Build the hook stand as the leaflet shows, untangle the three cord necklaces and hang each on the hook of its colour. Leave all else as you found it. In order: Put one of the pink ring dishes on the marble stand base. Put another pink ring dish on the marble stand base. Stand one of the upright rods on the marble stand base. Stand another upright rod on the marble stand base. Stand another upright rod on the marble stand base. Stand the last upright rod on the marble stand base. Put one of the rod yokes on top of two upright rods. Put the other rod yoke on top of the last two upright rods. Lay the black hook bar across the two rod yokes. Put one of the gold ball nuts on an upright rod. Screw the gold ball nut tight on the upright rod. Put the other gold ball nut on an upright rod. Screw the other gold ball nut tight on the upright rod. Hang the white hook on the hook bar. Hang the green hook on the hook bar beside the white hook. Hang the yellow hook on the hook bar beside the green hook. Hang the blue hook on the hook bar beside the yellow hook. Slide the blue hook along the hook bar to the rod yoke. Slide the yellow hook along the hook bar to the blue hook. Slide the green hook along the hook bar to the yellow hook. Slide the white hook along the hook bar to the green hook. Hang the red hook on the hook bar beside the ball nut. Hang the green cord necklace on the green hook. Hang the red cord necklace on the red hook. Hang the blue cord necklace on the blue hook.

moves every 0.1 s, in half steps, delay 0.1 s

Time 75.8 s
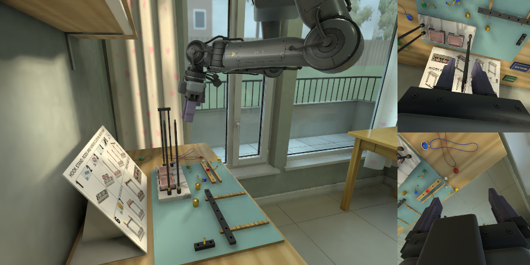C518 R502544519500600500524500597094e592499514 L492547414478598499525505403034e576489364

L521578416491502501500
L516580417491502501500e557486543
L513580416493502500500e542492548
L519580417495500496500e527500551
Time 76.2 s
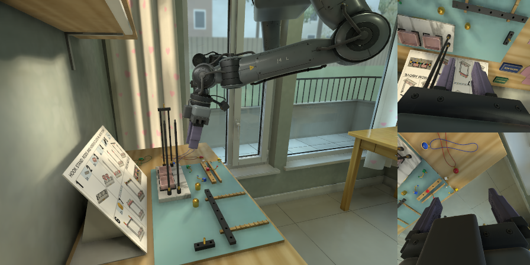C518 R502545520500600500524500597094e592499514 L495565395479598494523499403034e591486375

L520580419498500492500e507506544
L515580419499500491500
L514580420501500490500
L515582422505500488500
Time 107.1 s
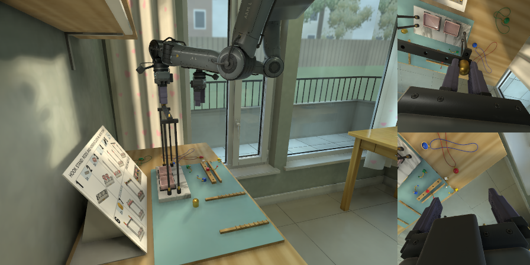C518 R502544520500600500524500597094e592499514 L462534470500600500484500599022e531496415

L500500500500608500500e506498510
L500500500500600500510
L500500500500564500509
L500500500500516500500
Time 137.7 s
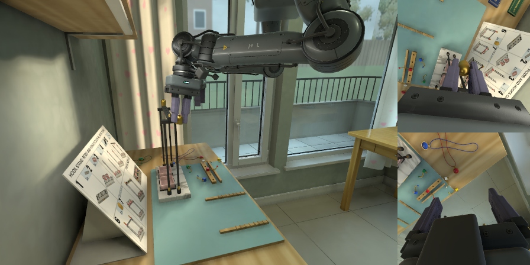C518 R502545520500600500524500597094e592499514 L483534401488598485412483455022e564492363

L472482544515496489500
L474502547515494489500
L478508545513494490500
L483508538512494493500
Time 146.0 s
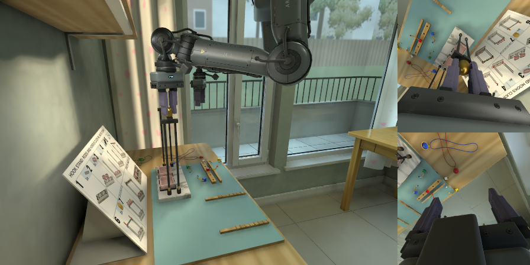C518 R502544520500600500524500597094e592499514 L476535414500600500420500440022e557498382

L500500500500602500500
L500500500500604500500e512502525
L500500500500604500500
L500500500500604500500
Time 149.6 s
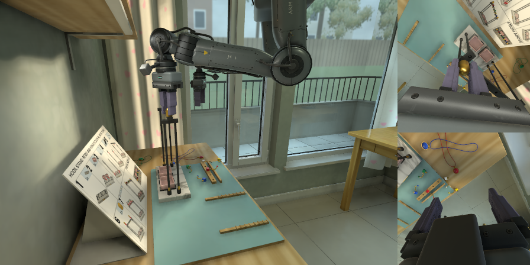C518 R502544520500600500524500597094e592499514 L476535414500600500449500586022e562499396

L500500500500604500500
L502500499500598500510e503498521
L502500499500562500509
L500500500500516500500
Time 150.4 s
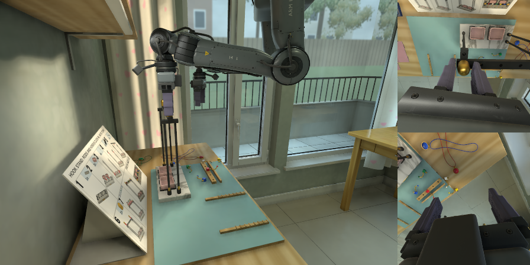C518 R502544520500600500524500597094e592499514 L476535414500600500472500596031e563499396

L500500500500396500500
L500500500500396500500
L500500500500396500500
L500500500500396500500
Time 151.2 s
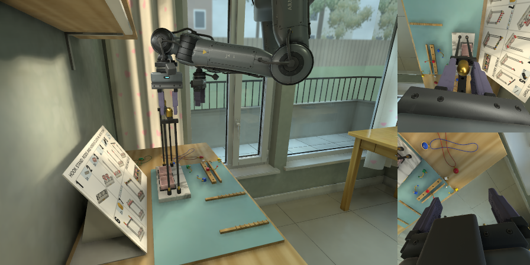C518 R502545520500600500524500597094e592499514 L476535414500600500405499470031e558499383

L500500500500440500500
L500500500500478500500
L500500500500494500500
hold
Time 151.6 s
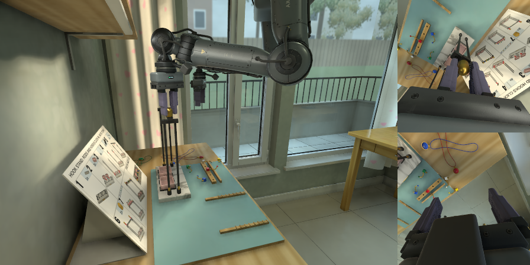C518 R502544520500600500524500597094e592499514 L476535414500600500422500437022e557498381

hold
hold
hold
L500500500500544500500
L500500500500588500500
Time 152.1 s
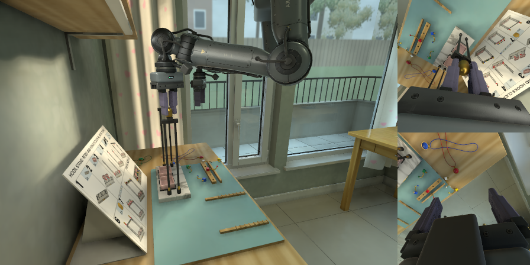C518 R502544520500600500524500597094e592499514 L476535414500600500415500447022e557498382

L500500500500604500500
L500500500500604500500e510502524
L500500500500604500500
L500500500500604500500
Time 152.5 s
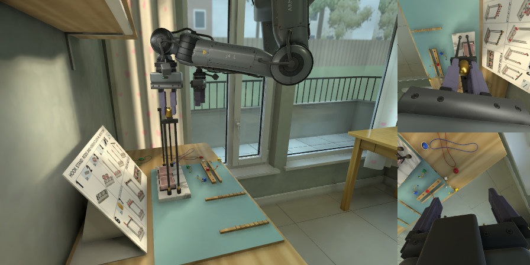C518 R502545520500600500524500597094e592499514 L476535414500600500403500523022e560499388

L500500500500604500500
L500500500500604500500
L500500500500604500500
L500500500500604500500
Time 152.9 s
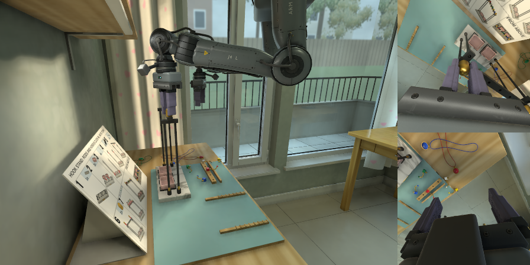C518 R502544520500600500524500597094e592499514 L476535414500600500448500586022e562499396

L500500500500604500500
L502500499500598500510e503498521
L502500499500562500509
L500500500500516500500
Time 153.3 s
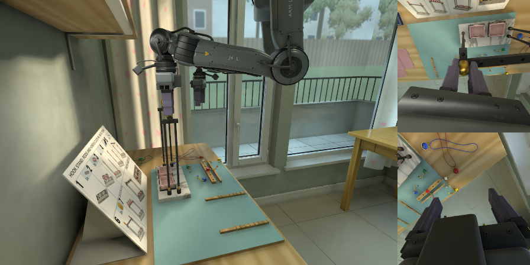C518 R502544520500600500524500597094e592499514 L476535415500600500512500599022e563499401

L500500500500462500500
L500500500500418500500
L500500500500398500500
L499500498500396500500
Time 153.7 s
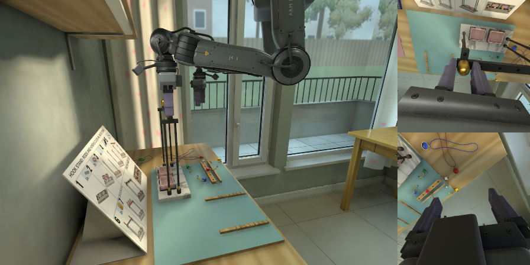C518 R502544520500600500524500597094e592499514 L476535415500600500463500593031e563499396

L500500500500396500500
L500500500500396500500
L500500500500396500500
L500500500500396500500
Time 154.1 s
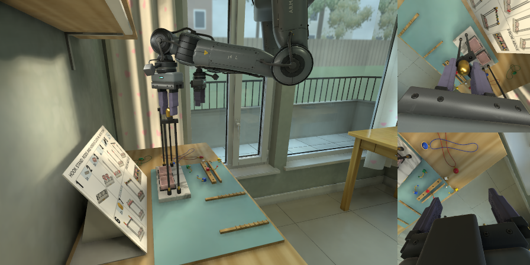C518 R502544520500600500524500597094e592499514 L476535414499600500408499539031e561499390

L500500500500396500500
L500500500502396499500e484498468
L500500500502396499500
L500500500500402500482
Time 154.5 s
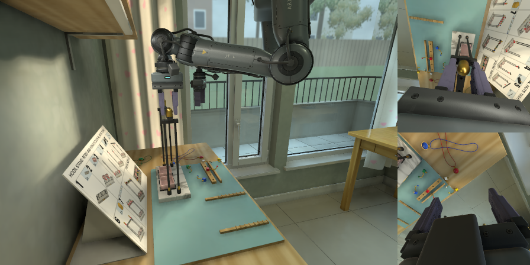C518 R502544520500600500524500597094e592499514 L476535414500600500408500461031e558498383

L500500500500438500500
L500500500500484500500
L500500500500540500500
L500500500500584500500
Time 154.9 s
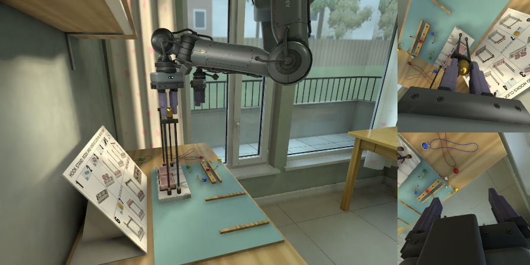C518 R502544520500600500524500597094e592499514 L476535414499600500414500448022e557498382

L500500500500600500500
L500500500500604500500
L500500500500604500500
L500500500500604500500
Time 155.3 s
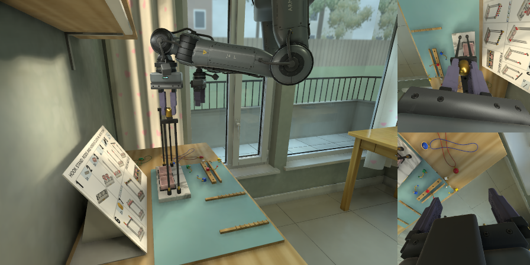C518 R502544520500600500524500597094e592499514 L476535414500600500403500524022e561499389

L500500500498604501500
L500500500498604501500e506500522
L500500500500604500500
L500500500500604500500
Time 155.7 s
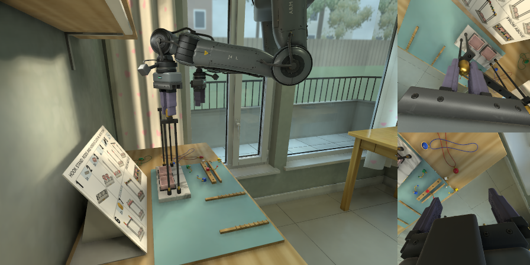C518 R502544520500600500524500597094e592499514 L476535415500600500457500590022e562499395

L500500500500604500500
L500500500500598500510
L500500500500562500509
L500500500500516500500
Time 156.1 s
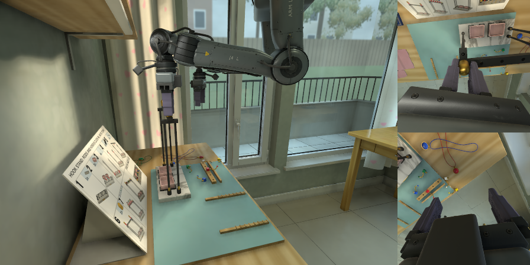C518 R502544520500600500524500597094e592499514 L476535415500600500513500599022e563499402

L500500500500462500500
L500500500500416500500e498502464
L501500497500398500500
L501500497500396500500
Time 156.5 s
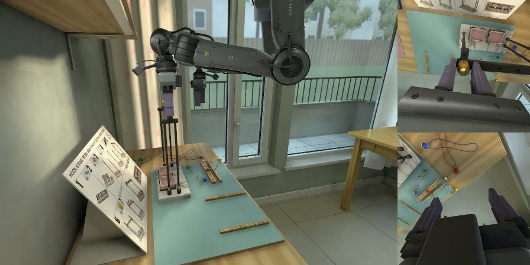C518 R502544520500600500524500597094e592499514 L476535414500600500454500589031e563499396

L500500500500396500500
L499500503500396500500
L500500500500396500500
L500500500500396500500
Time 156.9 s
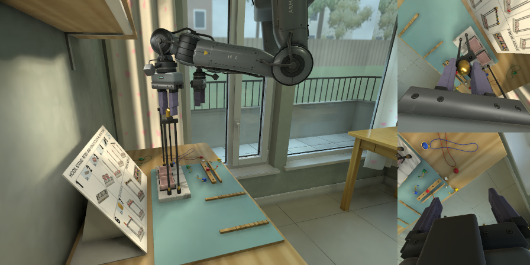C518 R502544520500600500524500597094e592499514 L476535414499600500404500529031e561499389

L500500500502396499500
L500500500502396499500e484498468
L500500500500396500500
L499500498500402500482
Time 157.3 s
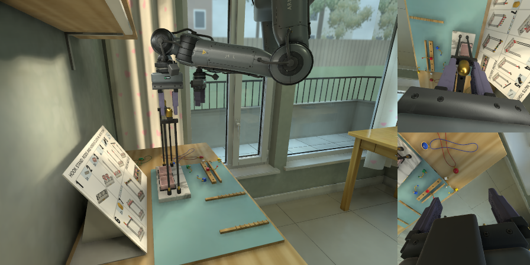C518 R502544520500600500524500597094e592499514 L476535414500600500408500461031e558498382

L500500500500438500500
L501500502500476500500
hold
L500500500
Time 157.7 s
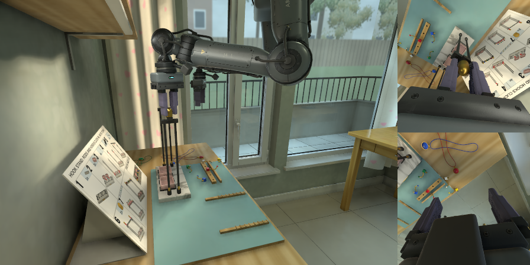C518 R502544520500600500524500597094e592499514 L476535414499600500423500437022e557498380

hold
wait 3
L500500500500544500500
L500500500499588498500
L500500500499604498500
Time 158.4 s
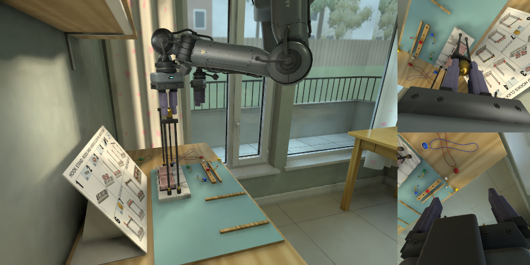C518 R502544520500600500524500597094e592499514 L476535414500600500410500456022e558499383

L500500500500604500500
L500500500500604500500
L500500500500604500500
L500500500500604500500
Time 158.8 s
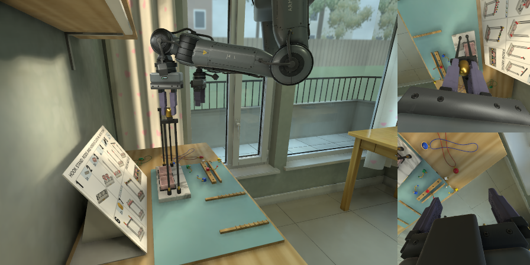C518 R502544520500600500524500597094e592499514 L476535414500600500409500542022e561499390

L500500500500604500500e508500525
L500500500500604500500
L500500500500604500500
L500500500500604500500
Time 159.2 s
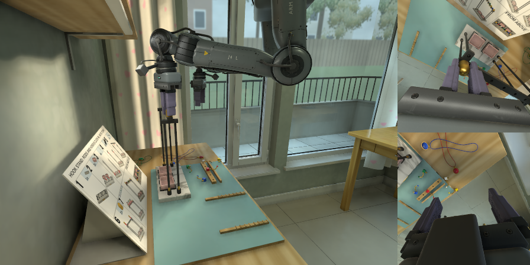C518 R502544520500600500524500597094e592499514 L476535415500600500458500591022e563499397

L500500500500598500510
L502500499500562500509
L502500499500516500500
L499500498500460500500
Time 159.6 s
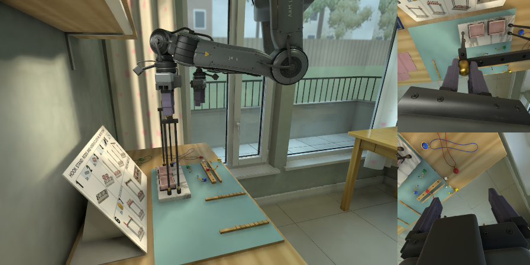C518 R502544520500600500524500597094e592499514 L476535414500600500513500599032e563499401

L498500501500416500500
L500500500500398500500e496502461
L500500500500396500500
L500500500500396500500
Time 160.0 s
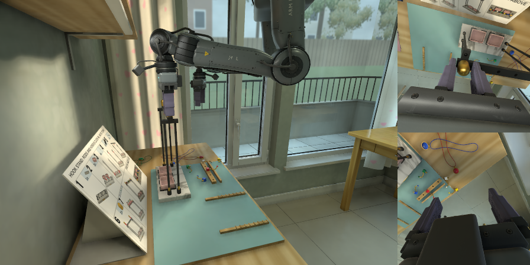C518 R502545520500600500524500597094e592499514 L476535414500600500445500584031e562499394

L500500500500396500500
L500500500500396500500
L500500500500396500500
L500500500500396500500
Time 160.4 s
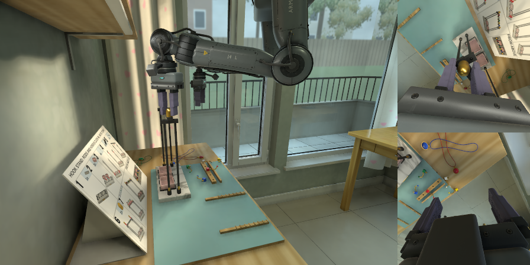C518 R502544520500600500524500597094e592499514 L476535414500600500404500529031e560499388

L500500500500396500500
L500500500500396500500e483498466
L500500500500402500482
L500500500500438500500
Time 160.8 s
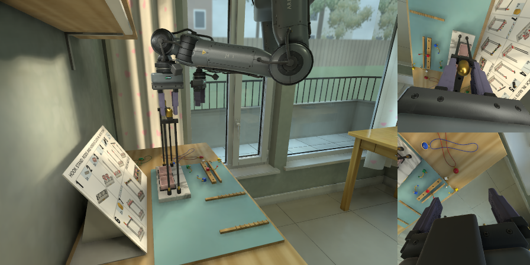C518 R502545520500600500524500597094e592499514 L476535414500600500412499453031e557498381

L500500500502476499500
hold
hold
hold
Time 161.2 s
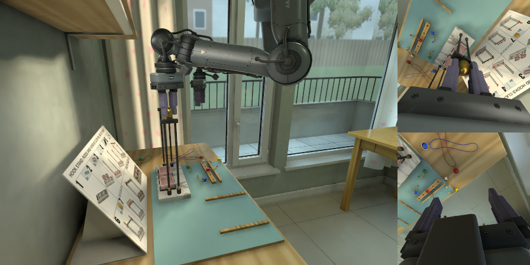C518 R502544520500600500524500597094e592499514 L476535414500600500423500437022e557498381

hold
hold
L500500500500544500500
L500500500500588500500
L500500500500602500500
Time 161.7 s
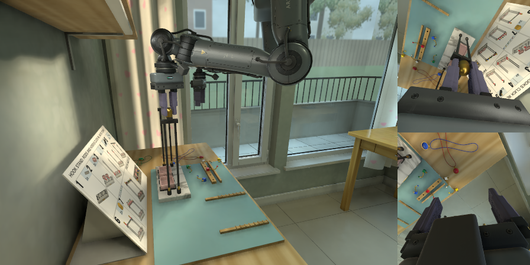C518 R502544520500600500524500597094e592499514 L476535414500600500406500465022e558499384

L500500500500602500500
L500500500500602500500
L500500500500602500500e510500522
L500500500500602500500
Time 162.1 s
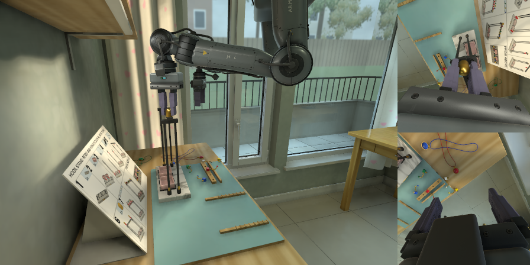C518 R502544520500600500524500597094e592499514 L476535414500600500409500540022e561499390

L500500500500602500500
L500500500500602500500
L500500500500602500500
L500500500500602500500
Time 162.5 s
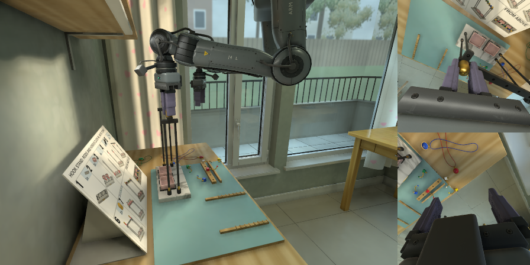C518 R502544520500600500524500597094e592499514 L476535415500600500472500596022e563499397

L500500500500596500500
L500500500500560500500
hold
hold
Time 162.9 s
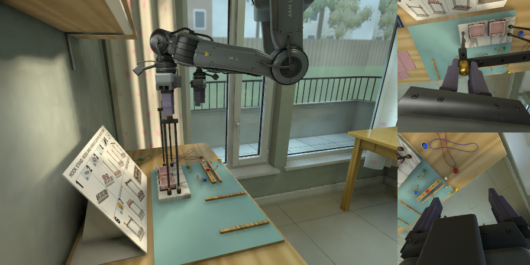C518 R502544520500600500524500597094e592499514 L476535415500600500509500600022e563499401

L500500500500500500500
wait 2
L500500500500502500510
L500500500500496500509
L500500500500460500500
L500500500500420500500
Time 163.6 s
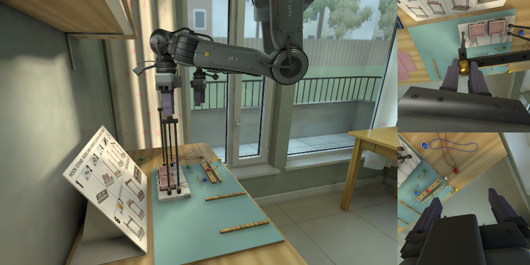C518 R502544520500600500524500597094e592499514 L476535415500600500496500600022e563499400

L502500499500404500500e496502461
L500500500500400500500
L500500500500400500500
L500500500500400500500
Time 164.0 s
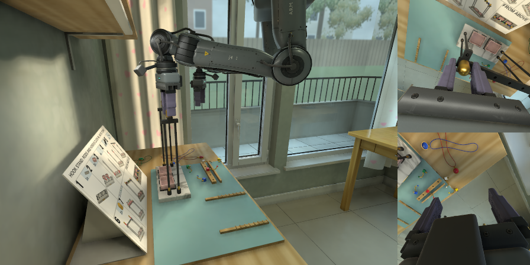C518 R502545520500600500524500597094e592499514 L476535414500600500436500577031e562499393

L500500500500400500500
L500500500500408500482
L500500500500442500500
L500500500500478500500
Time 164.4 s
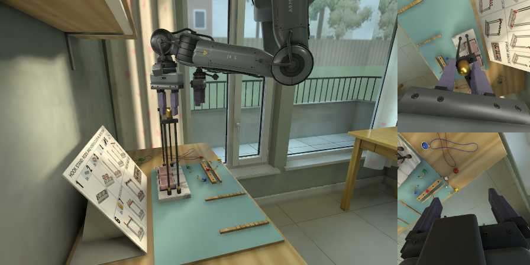C518 R502544520500600500524500597094e592499514 L476535414500600500401500516031e560499387

hold
hold
L500500500500500500500
hold
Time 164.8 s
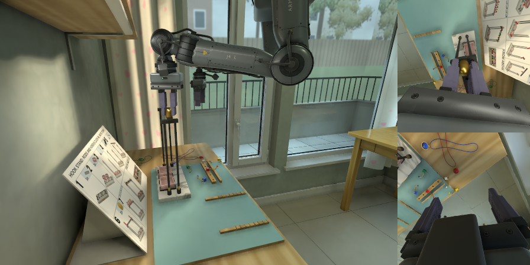C518 R502544520500600500524500597094e592499514 L476535415500600500401500514022e560499387

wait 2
L500500500500524500500
L500500500500550500500
L500500500500560500500
L500500500500560500500
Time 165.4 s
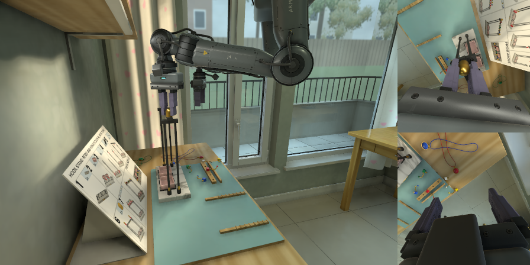C518 R502544520500600500524500597094e592499514 L476535414500600500412500547022e561499390

L500500500500558500500
L500500500500558500500
L500500500500560500500
L500500500500560500500e502500511
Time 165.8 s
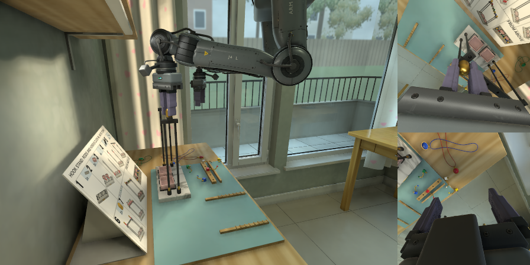C518 R502544520500600500524500597094e592499514 L476535415500600500441500580022e562499394

L500500500500492500500e499500498
hold
hold
hold
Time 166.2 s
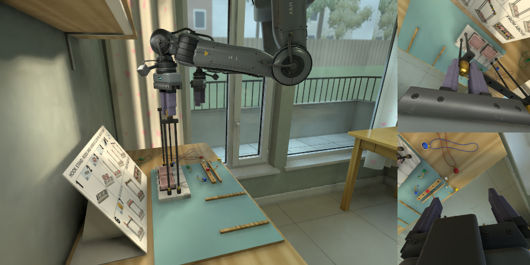C518 R502545520500600500524500597094e592499514 L476535414500600500434500576022e562499394

hold
L500500500500498500512
hold
hold
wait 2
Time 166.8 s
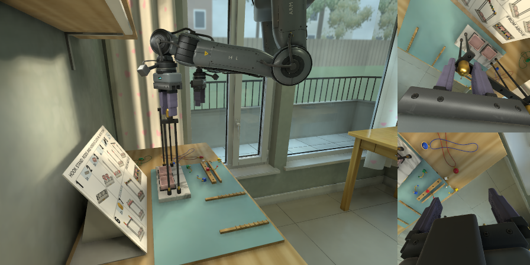C518 R502544520500600500524500597094e592499514 L476535414500600500434500575034e562499394

hold
L500480500503500510500
L500460500504500519500
L502454499505500520500
L500456500504500519500
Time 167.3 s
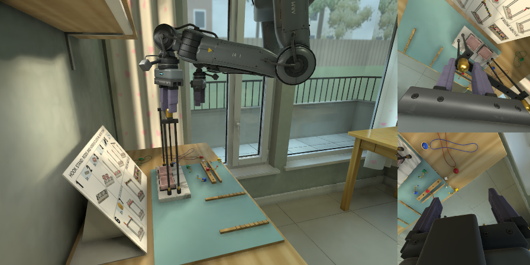C518 R502545520500600500524500597094e592499514 L476528414489599503434491575034e567498393

L498456501
L500458500
L498472501
L500490500500500500500
